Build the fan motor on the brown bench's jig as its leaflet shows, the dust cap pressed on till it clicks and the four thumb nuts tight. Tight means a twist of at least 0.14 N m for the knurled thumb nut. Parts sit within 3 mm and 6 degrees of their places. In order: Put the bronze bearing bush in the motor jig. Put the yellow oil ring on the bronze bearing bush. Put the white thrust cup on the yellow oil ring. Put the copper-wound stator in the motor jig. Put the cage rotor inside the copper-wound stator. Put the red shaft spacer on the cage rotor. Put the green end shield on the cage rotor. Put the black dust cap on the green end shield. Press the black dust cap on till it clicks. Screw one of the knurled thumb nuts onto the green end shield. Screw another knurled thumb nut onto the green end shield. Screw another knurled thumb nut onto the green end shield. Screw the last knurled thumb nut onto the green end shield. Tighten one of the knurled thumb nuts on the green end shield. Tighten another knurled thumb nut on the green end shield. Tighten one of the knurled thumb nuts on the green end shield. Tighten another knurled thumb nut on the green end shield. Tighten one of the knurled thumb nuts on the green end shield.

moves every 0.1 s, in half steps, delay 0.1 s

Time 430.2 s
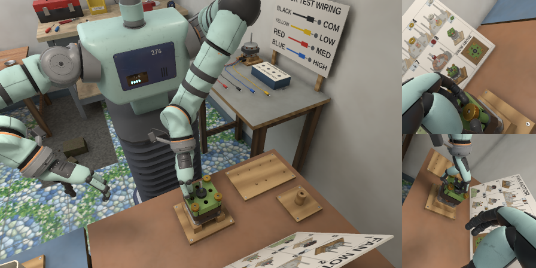C541 R432610330500600500600500492065t512501604i520578605m505579605e342573361 L483635350499600500470500595016t514481590i514441591m505464562e519534398

L501498504499466498500
hold
hold
hold
hold
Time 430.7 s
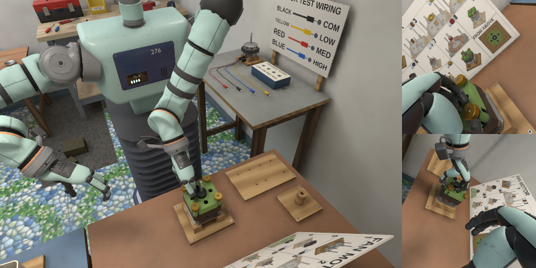C541 R432610330500600500600500492065t512501604i520578605m505579605e343573361 L483635350500600500448500586016t514481590i514441591m505464562e510533396

Lt500498500i500503500
Lt500496500i500505500
hold
Lt500497500i500505500
Lt500498500i500505500
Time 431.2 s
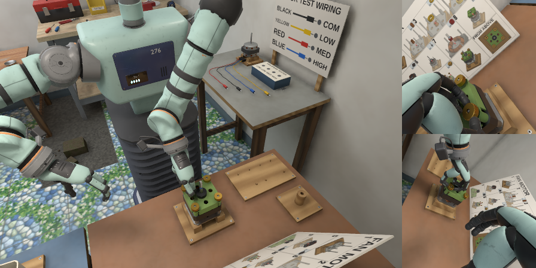C541 R432610330500600500600500492065t512501604i520578605m505579605e342573361 L483635350500600500448500586011t514478590i514445591m505464562e510533396

Lt500500501i500503500
Lt500495498i501507497m500500499
Lt502486494i503514492m500500497
Lt502480489i504519487
Lm500500497
L499496504500504500500t503479489i504521487m500500497
L499496503500528500500t502483492i503518490
L501496502500552500500t501487494i502514492m500500497
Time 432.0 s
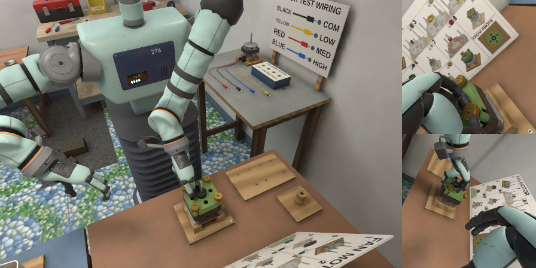C541 R432610330500600500600500492065t512501604i520578605m505579605e342573361 L483635350500600500452500588008t515475590i515447592m505464558e510533396

L501498502500562500500t500490495i502512493
L501498502500566500500t499488494i503514492m500500498e562510512
L501498502501566502500t498485493i503516491m500500498
L501498502501560502500t498483491i504518489
L503496503498538501500t498482490i503519487m500499498
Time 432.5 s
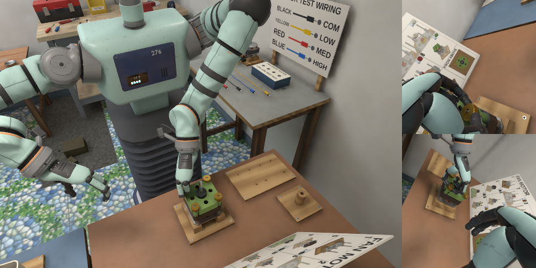C541 R432610330500600500600500492065t512501604i520578605m505579605e342574361 L483636350500600500510500600007t518475590i516448592m505464554e525535399

L507496502t499480489i503519486
hold
Lt500479488i504521485
Lt500484492i504517490
Lt500495498i501506497
Lt500501500i501500500
